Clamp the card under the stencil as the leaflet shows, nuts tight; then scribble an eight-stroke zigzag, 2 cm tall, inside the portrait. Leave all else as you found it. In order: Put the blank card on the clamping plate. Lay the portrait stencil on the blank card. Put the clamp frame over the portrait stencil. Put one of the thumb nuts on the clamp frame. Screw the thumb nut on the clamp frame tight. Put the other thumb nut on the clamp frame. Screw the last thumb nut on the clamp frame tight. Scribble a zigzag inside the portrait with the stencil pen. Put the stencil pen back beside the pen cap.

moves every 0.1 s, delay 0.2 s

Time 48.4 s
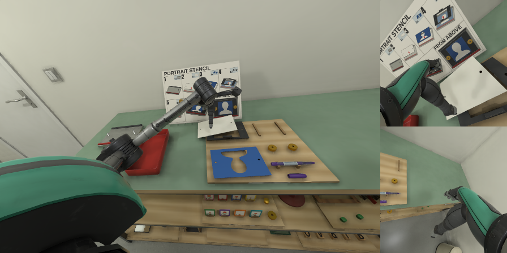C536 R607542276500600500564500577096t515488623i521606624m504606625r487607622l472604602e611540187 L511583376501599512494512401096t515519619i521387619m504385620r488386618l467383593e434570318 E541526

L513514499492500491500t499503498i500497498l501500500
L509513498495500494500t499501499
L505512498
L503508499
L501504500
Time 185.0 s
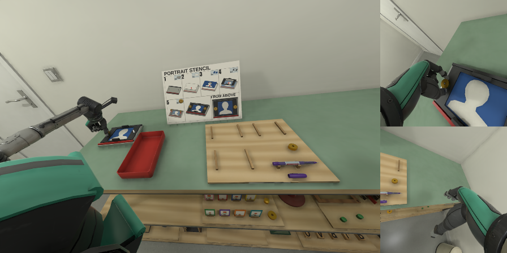C536 R607543276500600500564500577096t515488623i521606624m504606625r487607622l472604602e611540187 L369593384500600500582500442004t503467624i527440626m507455569r490458562l479460556e385539283 E541526

Lt495502500i504499500
Lt497504500i502497500
Lt503507500i497494500
Lt510508500i490492500
Lt515508500i486493500
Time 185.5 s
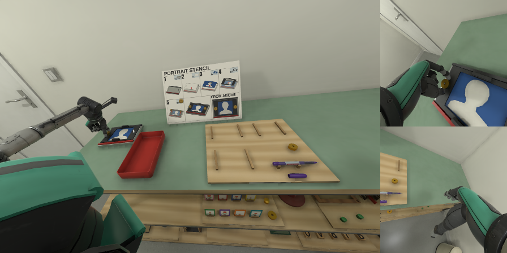C536 R607543276500600500564500577096t515488623i521606624m504606625r487607622l472604602e611540187 L369593384500600500582500442007t499469624i530438626m507455569r490458562l479460556e385539283 E541526

Lt513503500i488497500
Lt508496499i494505499
Lt504488498i499512498
Lt502485497i501516497
Lt499486497i502515496
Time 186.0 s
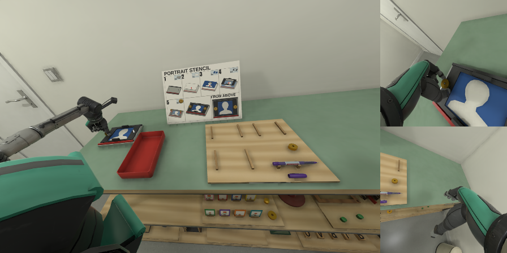C536 R607543276500600500564500577096t515488623i521606624m504606625r487607622l472604602e611540187 L369593384500600500582500442012t515472624i516435626m507455569r490458562l479460556e385539283 E541526

Lt498487497
Lt498486496i504515495
Lt497485496i504515495
Lt497484497i505515496
Lt497483497i503516495
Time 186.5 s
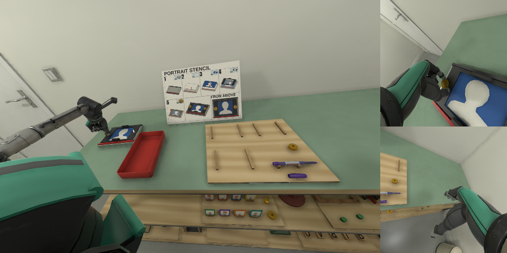C536 R607543276500600500564500577096t515488623i521606624m504606625r487607622l472604602e611540187 L369593384500600500582500442011t512471624i518436626m507455569r490458562l479460556e385539283 E541526

Lt499483497i503516495
Lt501483497i501517495
hold
Lt497498500i502502500
Lt495501500i503499500
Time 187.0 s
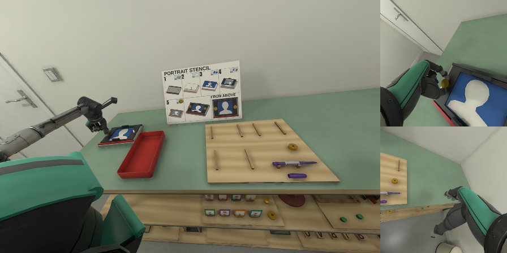C536 R607543276500600500564500577096t515488623i521606624m504606625r487607622l472604602e611540187 L369593384500600500582500442003t502466624i528441625m507455569r490458562l479460556e385539283 E541526

Lt496502500i503498500
Lt500505500i499496500
Lt508508500i493493500
Lt514508500i487492500
L500500500t514506500i486494500
